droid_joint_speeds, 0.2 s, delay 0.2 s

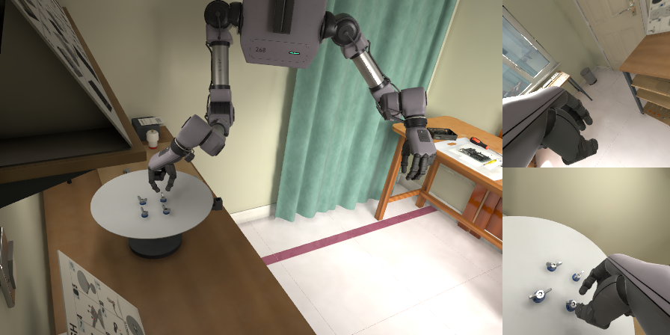R joints 17 -6 85 -41 -97 78, 491 -328 184, -2 4 -100, 10 -99 -4, 6, tips 15 32 124, 22 62 126, 5 43 74, -11 40 66, -27 37 59. L joints -1 43 124 27 -82 33, 462 419 307, 0 0 -100, -98 -20 0, 23, tips 15 -28 124, 22 -66 125, 5 -65 125, -11 -40 66, -27 -38 60. Torso joints 630. Base. Camera 1473 -63 857, -87 1 -50, -5 99 9

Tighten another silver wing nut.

[-0.31, 0.36, 0.61, 1.15, 0.49, -1.77, 0.93, 0.000, 0.000, 0.000, 0.000, 0.000, 0.000, 0.000, 0.000, 0.000, 0.000, 0.000, 0.000, 0.000, 0.000, 0.000, -0.01, 0.00, 0.00, 0.00, 0.00, 0.00, 0.76, 0.000, 0.000, 0.000, 0.000, 0.000, 0.000, 0.000, 0.000, 0.000, 0.000, 0.000, 0.000, 0.000, 0.000, 0.000, 0.000, 0.000, 0.000, 0.00]
